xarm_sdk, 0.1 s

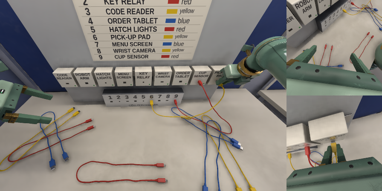R 555 -395 196, 49 0 -87, -2 -100 -1, 16. L 424 316 216, 29 -57 -77, -89 -45 0, 110. Base. Head -3 44. Camera 169 -4 503, 72 -4 -70, -5 -100 0
right.set_servo_cartesian([555.3, -394.9, 196.1, -179.5, -29.5, -1.5])
right.set_gripper_position(123)
left.set_servo_cartesian([424.2, 316.3, 215.7, -179.9, -39.8, -63.1])
left.set_gripper_position(850)
base.move(0.0, 0.0, 0.0)
head.move(-3.0, 44.1)

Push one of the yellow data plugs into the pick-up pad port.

right.set_servo_cartesian([560.2, -395.1, 195.7, -179.4, -29.7, -1.6])
right.set_gripper_position(0)
left.set_servo_cartesian([424.3, 316.3, 215.6, -179.9, -39.8, -63.0])
base.move(0.1, 0.0, 0.0)
